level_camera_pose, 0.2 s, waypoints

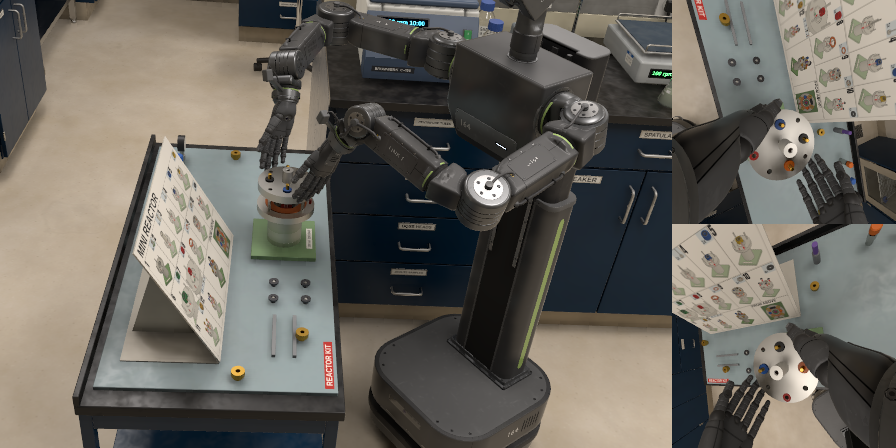R -32 897 1558, 44 34 -83, -53 85 7, 25, tips 46 87 62, 23 120 82, 4 129 85, -15 122 82, -33 103 72. L -11 898 1523, -67 34 66, 7 -85 52, 25, tips 46 -87 62, 23 -120 81, 4 -130 85, -15 -122 81, -34 -104 70. Base. Camera 1146, 5 57 82, 100 -8 0
R492724639544534417447585507025t500500500i500500500m500500500r500500500l500500500 L497725631433534566507415552025t500500500i500500500m500500500r500500500l500500500 B500500500

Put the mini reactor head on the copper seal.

R495724637547528417450587501011m500472521r506476518l500499500 L496725634433528569512413548011t499500500m498527521r507524519
